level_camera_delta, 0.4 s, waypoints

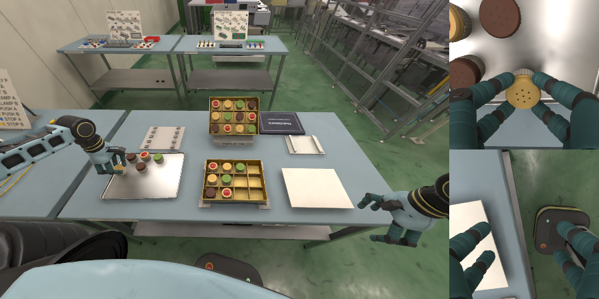R 425 454 115, 0 100 0, -17 0 -98, 70, tips 19 -43 131, 19 43 131, -19 43 131, -19 -43 131. L -442 522 338, 0 100 0, -1 0 -100, 17, tips 19 16 130, 19 -18 130, -19 -18 131, -19 16 130. Base. Head 15 50. Camera 1427, 0 77 64, 100 0 0

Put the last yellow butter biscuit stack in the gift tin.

R500500500500500500499t500500499i500500500m500500500r500500500 L575456485497500500485t499492497i500512495m500514495r500488495 B500500500
